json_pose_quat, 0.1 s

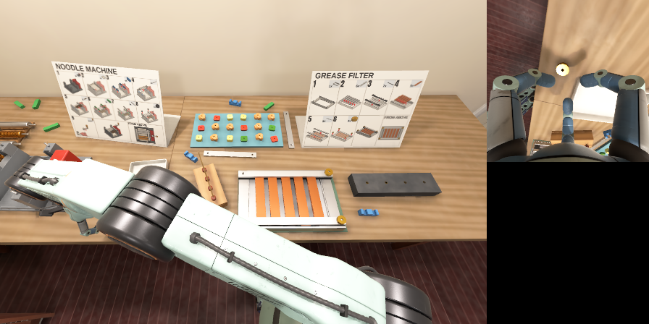R 238 641 66, 0 0 -100, 98 -19 0, 43, tips 0 -29 132, 25 14 132, -25 15 133. Base. Head 0 57. Camera 38 210 696, 54 0 -84, 0 -100 0
{"arm": {"position": [0.238, 0.641, 0.066], "rotation": [0.002, 0.772, 0.636, -0.001], "gripper": 0.043, "thumb": [0.000, -0.029, 0.132], "index": [0.025, 0.014, 0.132], "middle": [-0.025, 0.015, 0.133]}, "base": [0.000, 0.000, 0.000], "head": [0.001, 1.002]}

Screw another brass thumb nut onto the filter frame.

{"arm": {"position": [0.238, 0.641, 0.064], "rotation": [0.001, 0.772, 0.636, -0.001], "gripper": 0.042, "middle": [-0.025, 0.015, 0.132]}}
